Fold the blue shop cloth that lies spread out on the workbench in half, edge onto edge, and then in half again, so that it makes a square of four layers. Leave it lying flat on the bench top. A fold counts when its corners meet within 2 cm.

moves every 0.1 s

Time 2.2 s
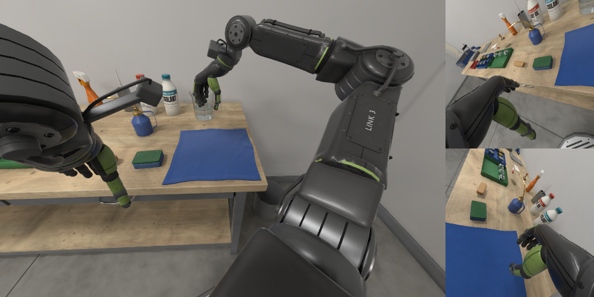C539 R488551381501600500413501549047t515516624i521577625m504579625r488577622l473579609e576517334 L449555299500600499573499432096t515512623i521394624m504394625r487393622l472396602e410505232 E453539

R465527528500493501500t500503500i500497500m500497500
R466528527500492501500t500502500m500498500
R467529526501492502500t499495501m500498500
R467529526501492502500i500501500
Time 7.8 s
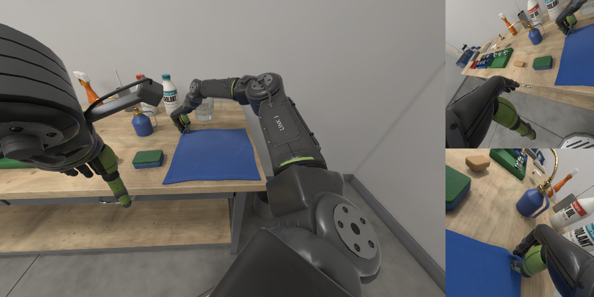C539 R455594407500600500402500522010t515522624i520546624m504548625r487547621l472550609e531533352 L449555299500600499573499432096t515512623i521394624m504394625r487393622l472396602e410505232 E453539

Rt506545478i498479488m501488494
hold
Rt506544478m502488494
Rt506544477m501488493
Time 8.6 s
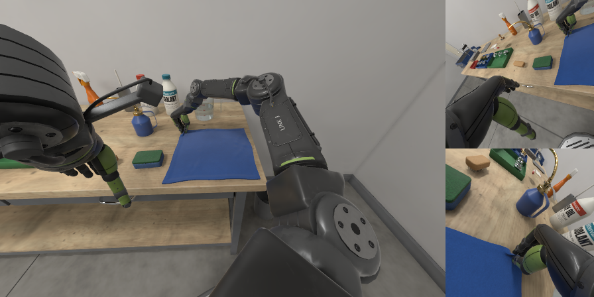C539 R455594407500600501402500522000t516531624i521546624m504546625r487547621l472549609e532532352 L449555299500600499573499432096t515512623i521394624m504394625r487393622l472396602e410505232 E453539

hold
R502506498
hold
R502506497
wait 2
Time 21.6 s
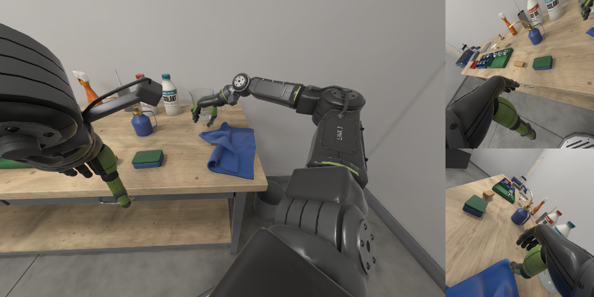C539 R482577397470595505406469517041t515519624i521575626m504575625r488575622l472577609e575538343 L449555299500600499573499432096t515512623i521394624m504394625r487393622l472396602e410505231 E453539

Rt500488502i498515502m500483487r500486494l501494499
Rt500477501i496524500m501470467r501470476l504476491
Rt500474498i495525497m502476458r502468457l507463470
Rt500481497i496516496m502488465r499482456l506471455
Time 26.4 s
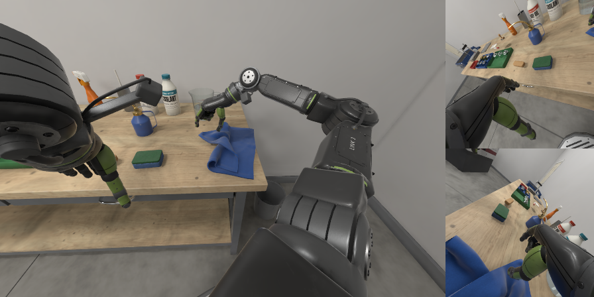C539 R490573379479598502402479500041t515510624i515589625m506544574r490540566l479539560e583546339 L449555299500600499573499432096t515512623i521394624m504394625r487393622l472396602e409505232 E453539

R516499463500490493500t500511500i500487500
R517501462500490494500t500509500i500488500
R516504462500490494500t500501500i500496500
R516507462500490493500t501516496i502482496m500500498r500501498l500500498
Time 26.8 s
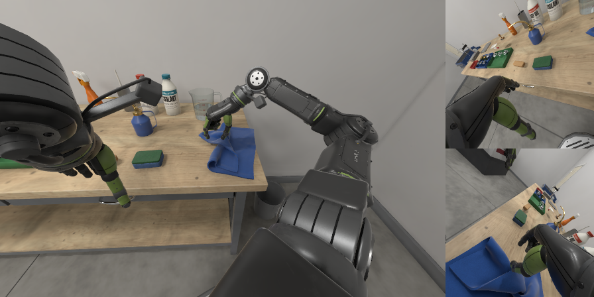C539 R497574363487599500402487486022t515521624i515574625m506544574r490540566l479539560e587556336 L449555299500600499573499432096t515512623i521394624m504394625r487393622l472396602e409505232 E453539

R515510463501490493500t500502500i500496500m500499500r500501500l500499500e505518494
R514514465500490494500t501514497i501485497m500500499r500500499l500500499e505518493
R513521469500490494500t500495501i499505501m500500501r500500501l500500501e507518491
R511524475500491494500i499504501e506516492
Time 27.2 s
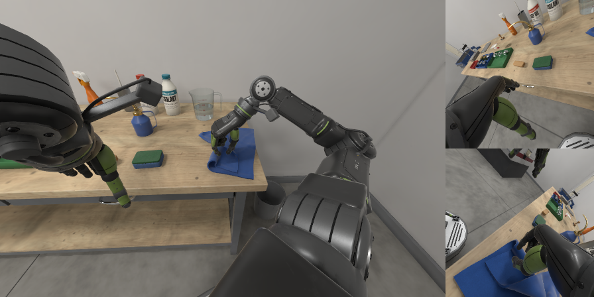C539 R504581348496600500404497472006t516531623i516562623m506543573r490540565l479539559e590564333 L449555299500600499573499432096t515512623i521394624m504394625r487393622l472396602e409505232 E453539

R506516485500494496500t499493502e502510496
hold
R500499499
hold
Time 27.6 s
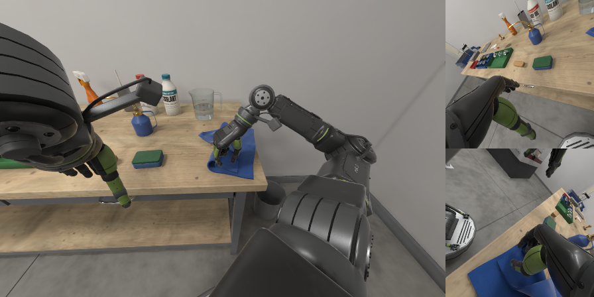C539 R506585345500600500406500467017t515524624i515569625m506544574r490540566l478539559e590567332 L449555299500600499573499432096t515512623i521394624m504394625r487393622l472396602e409505232 E453539

R500501499500501499500
R501510498501505497500
R502520498501509496500
R501520498501507497500
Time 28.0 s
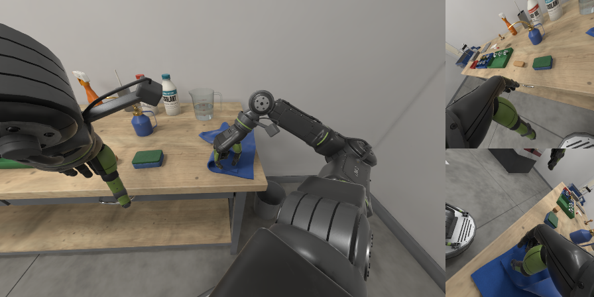C539 R507590345503600501404503474017t515524625i515569625m506544574r490540566l478539559e591570330 L449555299500600499573499432096t515512623i521394624m504394625r487393622l472396602e410505232 E453539

R500514498
R500507499
hold
Ri500501500
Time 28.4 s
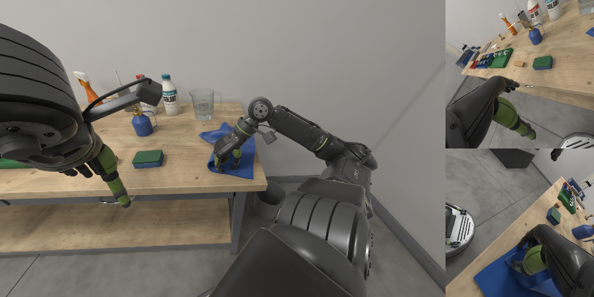C539 R507593345505600502403505476017t514524624i515569625m506544574r490540566l478539559e591571330 L449555299500600499573499432096t515512623i521394624m504394625r487393622l472396602e410505232 E453539

Rt501499500
Rt501494500i500507500
R501503499499504500500t501488500i500512500
R502503498499507500500t501486500i500513500
R503502498500508501500t501486500i499512500
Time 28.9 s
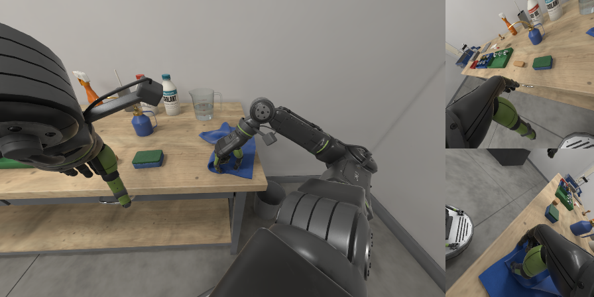C539 R507593344504600501402504483026t514518624i515576625m506544574r490540566l478539559e592573329 L449555299500600499573499432096t515512623i521394624m504394625r487393622l472396602e410505232 E453539

R503502498500508501500t502488500i500511500
R503502498500508500500t502490500
R504502497500507500500i499508501
R504502497499506500500i499506501
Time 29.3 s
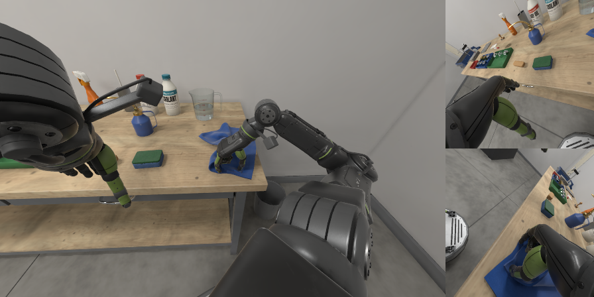C539 R509593344503600501400503494036t514512623i515582625m506544574r490540566l478539559e593577326 L449555299500600499573499432096t515512623i521394624m504394625r487393622l472396602e410505232 E453539

R503502498499505500500t502498501i500502501
Rt502511500i501489499m500500498r500500499l501500499
Rt502523497i502476496m500500497r500500497l501500497
Rt503534492i503466492m500500497
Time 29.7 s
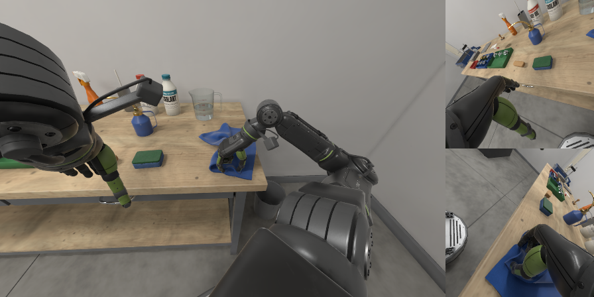C539 R509593344503600500400503497016t515524623i516567623m506544572r490540564l479539558e593579325 L449555299500600499573499432096t515512623i521394624m504394625r487393622l472396602e410505232 E453539

Rt503528493i503477494m500500497r500500497l501500497
Rt501511498i500493499m500500497r500500497l501500498
Rt500502501i500500501m500500497l500500498
Rt500500502i499502502m500500497r500500497l500500498
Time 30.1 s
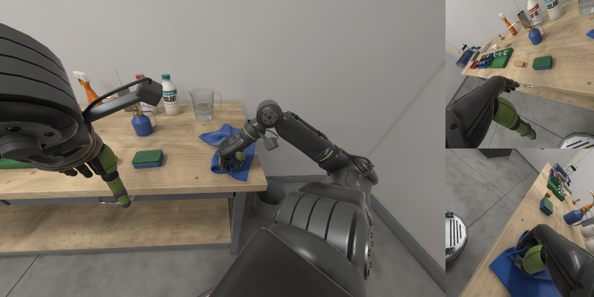C539 R509593344503600500400503497000t516536621i517558623m506544568r491540561l479539555e593579325 L449555299500600499573499432096t515512623i521394624m504394625r487393622l472396602e409505232 E453539

R500501499t500498502i500502502m500500497l500500498
Ri499502501m500500497r499501497l500501498
Ri499502501m500501498r499501499l500501499
Rt500496502i499503501m500500501r499501500l500501501
Rm500500503r500500502l500500502
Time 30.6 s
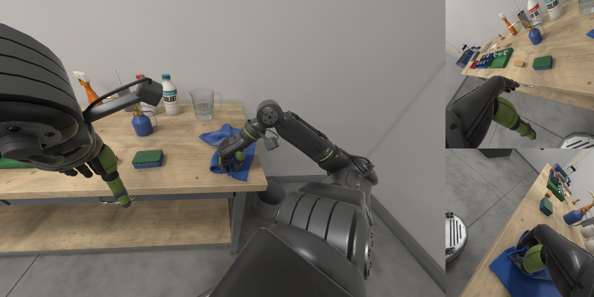C539 R510593344503600500400503497001t516537622i516561624m506544565r490541559l479540553e593579325 L449555299500600499573499432096t515512623i521394624m504394625r487393622l472396602e410505232 E453539

Rm500500504r500500503l500500503
Rm500500504r500500503
Rr500500503l501500502
Rt511479502i505512501
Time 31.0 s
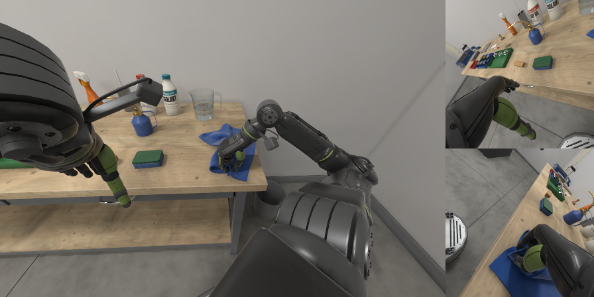C539 R510593344503600500400503497001t516537623i516562624m506544570r490541562l478540556e593579325 L449555299500600499573499432096t515512623i521394624m504394625r487393622l472396602e410505232 E453539

Ri505513502
Ri504514501
Ri502514500
Ri501514500
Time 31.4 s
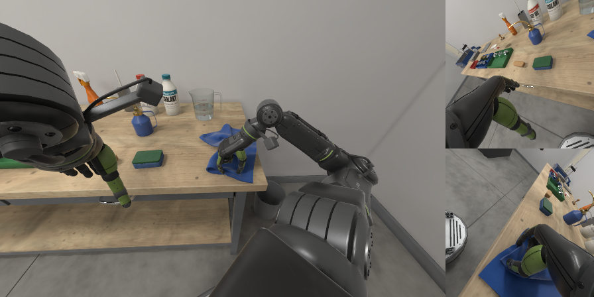C539 R510593344503600500400503497024t525521624i520575626m506544570r490541563l479540557e593579325 L449555299500600499573499432096t515512623i521394624m504394625r487393622l472396602e410505232 E453539

hold
R500503499
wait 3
Rt511485499i500512500
hold
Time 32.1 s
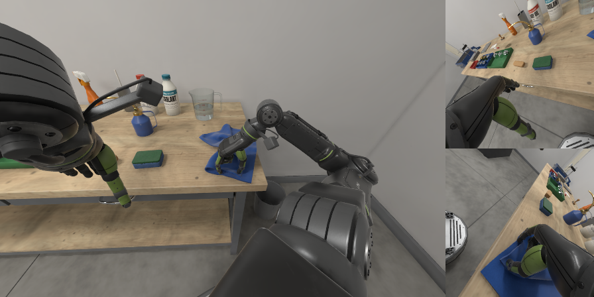C539 R509593344503600500400503497030t527518624i521583626m506544570r490541563l479540557e593579325 L449555299500600499573499432096t515512623i521394624m504394625r487393622l472396602e410505232 E453539

Ri500511500
hold
hold
hold
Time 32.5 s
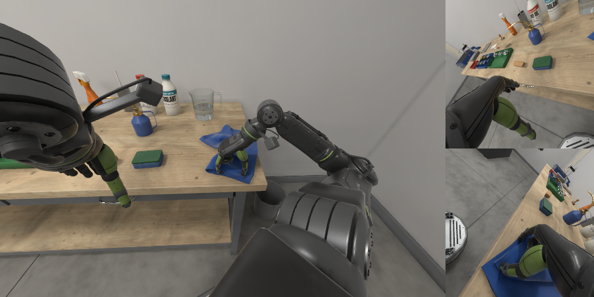C539 R510593344502600500400502497043t536507623i521586626m506544570r490541563l479540557e593579324 L449555299500600499573499432096t515512623i521394624m504394625r487393622l472396602e409505232 E453539

hold
hold
R499503499
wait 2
Rt509484498i500506500
Rt509483498
Rt507483497
Ri501507500
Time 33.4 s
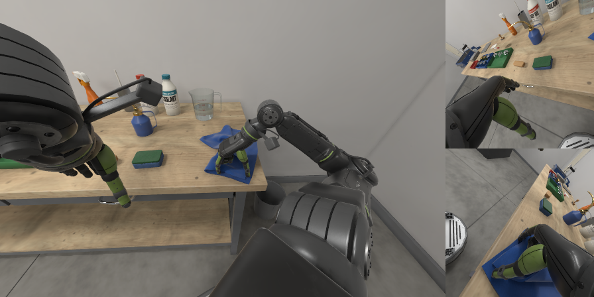C539 R509593344502600500400502497060t544491621i520588627m506544570r490541563l479540557e593579324 L449555299500600499573499432096t515512623i521394624m504394625r487393622l472396602e409505232 E453539

hold
Ri501507500
Ri500507500
Ri500507499
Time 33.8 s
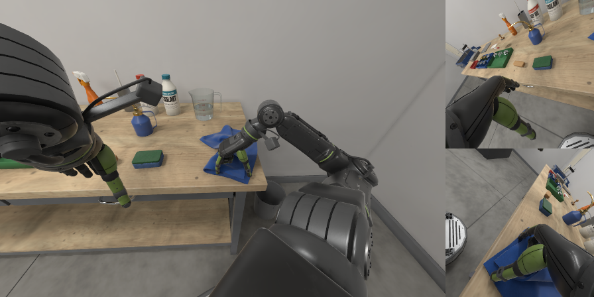C539 R509593344502600500400502497065t544488621i521591627m506544570r490541563l479540557e593580324 L449555299500600499573499432096t515512623i521394624m504394625r487393622l472396602e409505232 E453539

Ri501508499
Ri501509498
hold
hold
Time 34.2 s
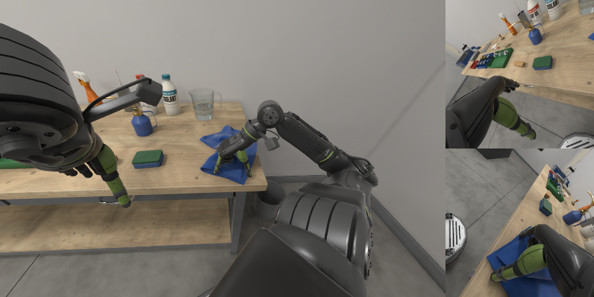C539 R509593344502600500400502497069t544487620i521600626m506544570r490541563l479540557e593580324 L449555299500600499573499432096t515512623i521394624m504394625r487393622l472396602e409505232 E453539

hold
R498500498500502492500
R497497498501504487500
R497499498501503490500
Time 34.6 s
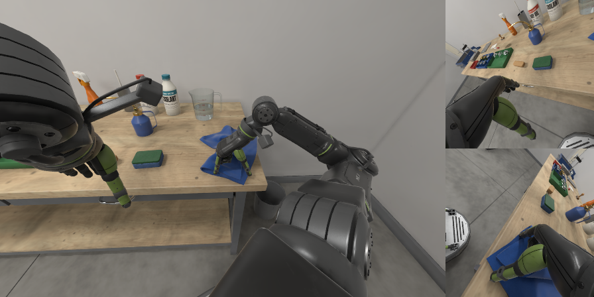C539 R509592343511599501401511501069t544487620i521600626m506544570r490541563l479540557e592574328 L449555299500600499573499432096t515512623i521394624m504394625r487393622l472396602e409505232 E453539

R499501499500501495500
Ri500503499
hold
Rt490509503
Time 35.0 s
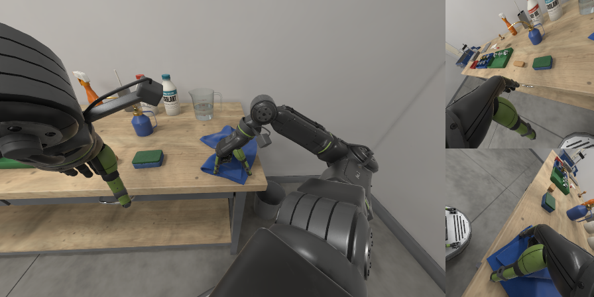C539 R509592343512599500401512501069t544488621i521600626m506544570r490541563l479540557e592572329 L449555299500600499573499432096t515512623i521394624m504394625r487393622l472396602e409505232 E453539

Rt485521504
Rt486528504
Rt493525501
hold
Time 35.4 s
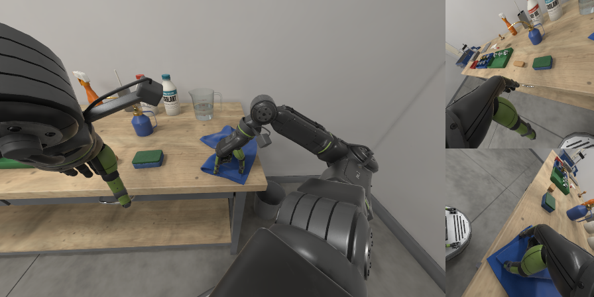C539 R509592343512599500401512501040t529517625i521600626m506544570r490541563l479540557e592572329 L449555299500600499573499432096t515512623i521394624m504394625r487393622l472396602e410505232 E453539

hold
hold
hold
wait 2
R500504498500502502500
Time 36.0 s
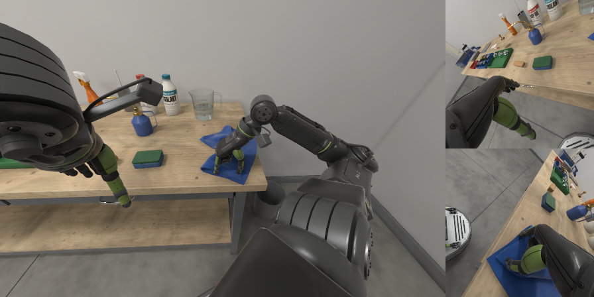C539 R509592343512599500401512501035t529522625i521600626m506544570r490541563l479540557e592572329 L449555299500600499573499432096t515512623i521394624m504394625r487393622l472396602e410505232 E453539

R501506498500503506500
R502506498500502507500e507521483
R502506499500501506500e505517485
hold
